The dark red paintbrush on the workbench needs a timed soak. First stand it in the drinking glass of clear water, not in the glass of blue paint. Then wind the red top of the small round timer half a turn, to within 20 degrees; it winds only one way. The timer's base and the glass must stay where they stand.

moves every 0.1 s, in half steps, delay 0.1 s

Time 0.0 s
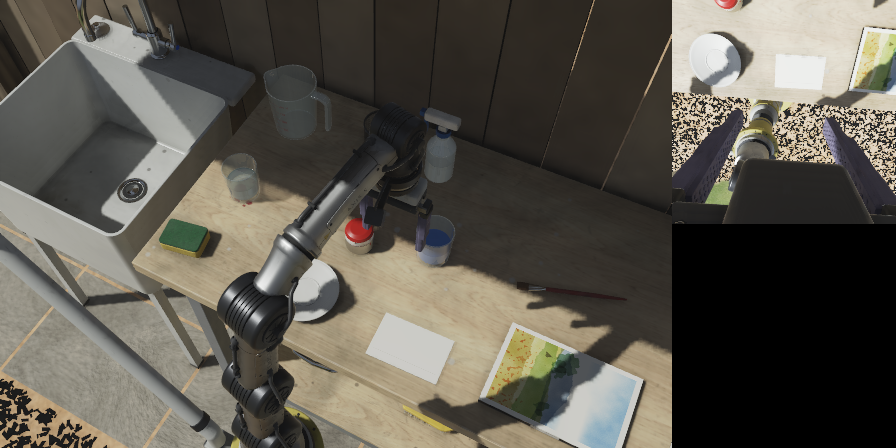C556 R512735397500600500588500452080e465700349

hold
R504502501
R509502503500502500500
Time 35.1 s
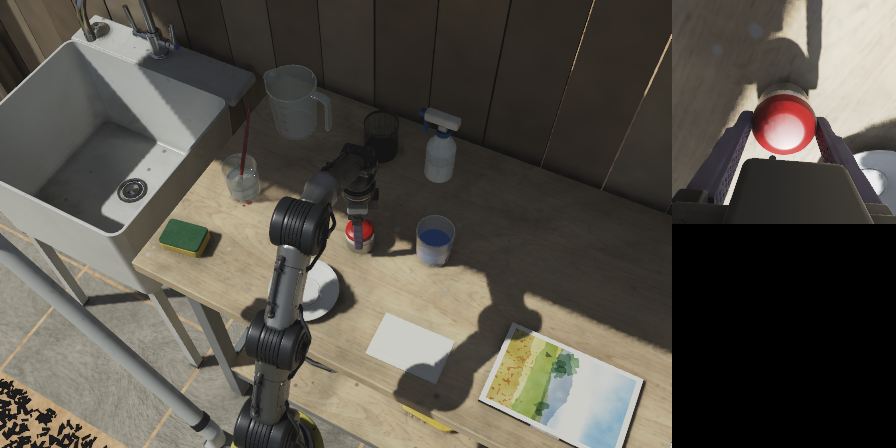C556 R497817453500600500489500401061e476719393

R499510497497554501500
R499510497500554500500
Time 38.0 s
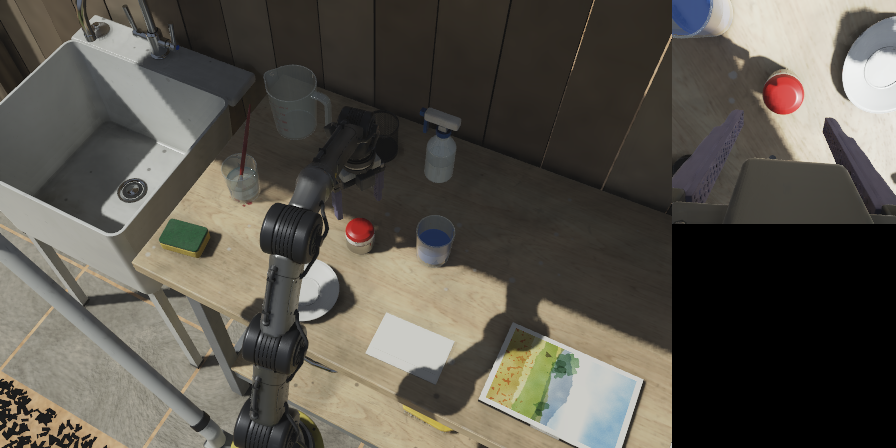C556 R497793453500600500413500451080e474713386

R498462499
R498474499
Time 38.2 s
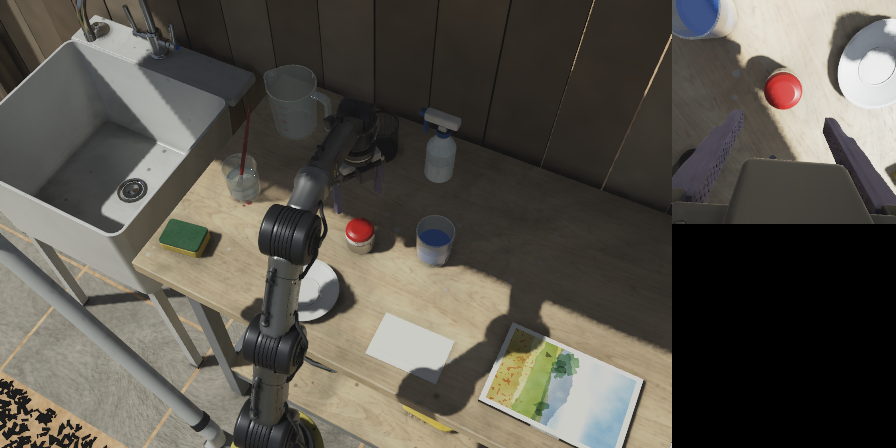C556 R497787453500600500413500451080e473713385

R500486500
hold
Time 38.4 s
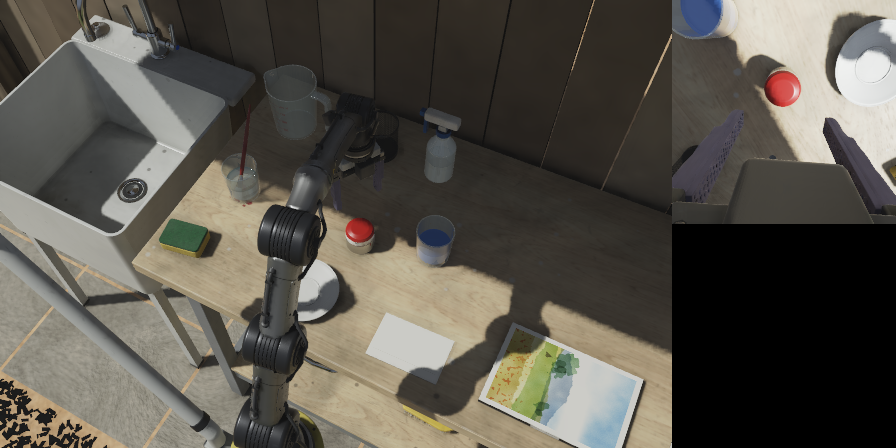C556 R497784453500600500413500451080e473712385

R500500500
hold
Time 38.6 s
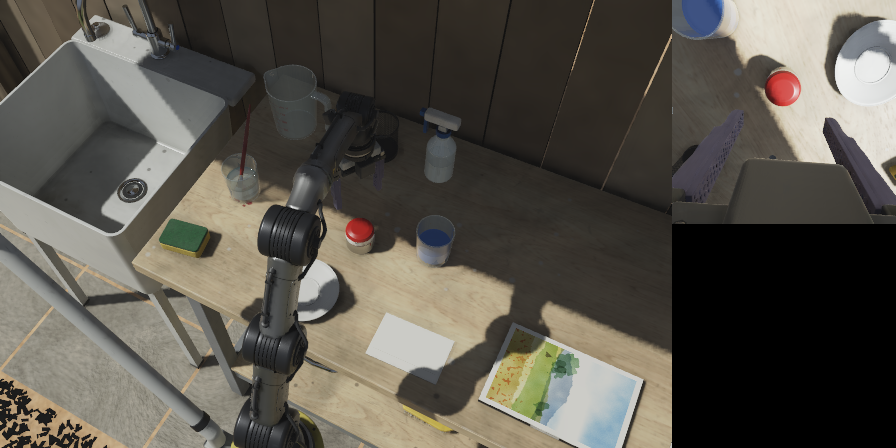C556 R497784453500600500413500451080e473712385

hold
hold
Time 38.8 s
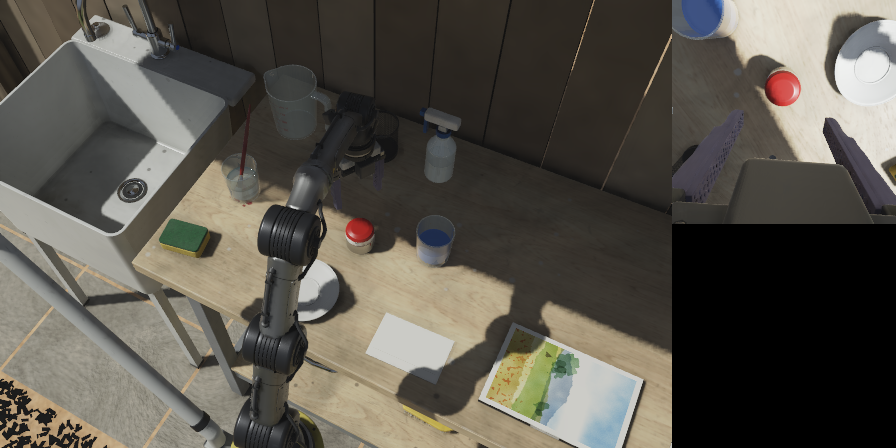C556 R497784453500600500413500451080e473712385

hold
hold
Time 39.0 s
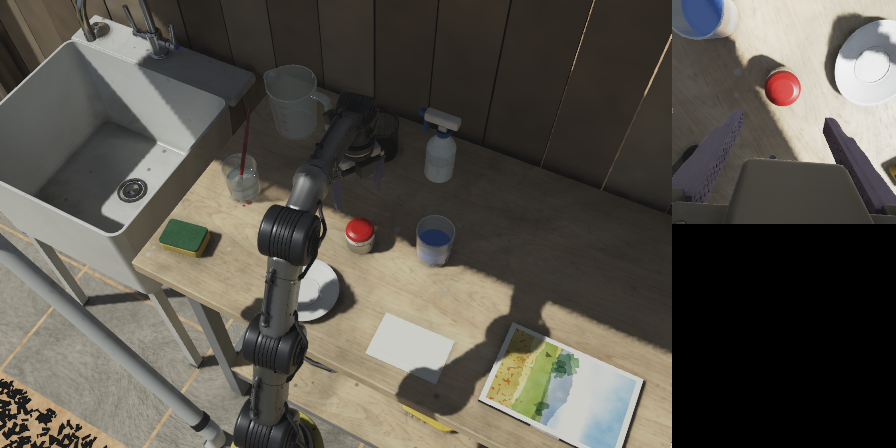C556 R497784453500600500413500451080e473712385

hold
hold
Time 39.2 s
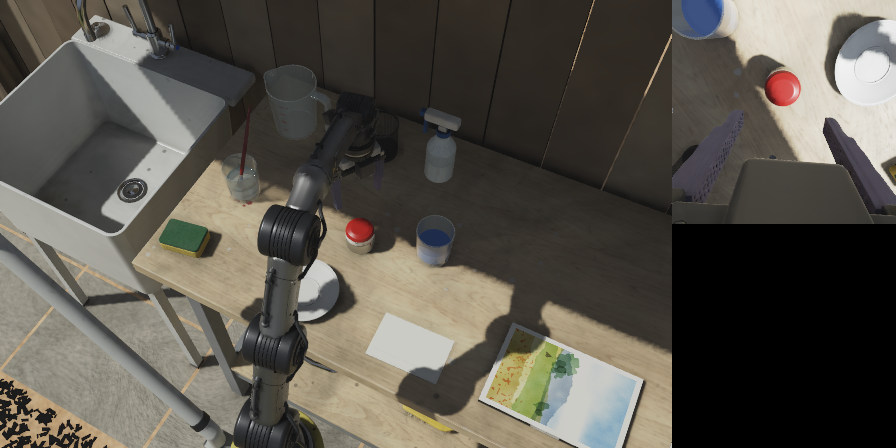C556 R497784453500600500413500451080e473712385

hold
hold
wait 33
done
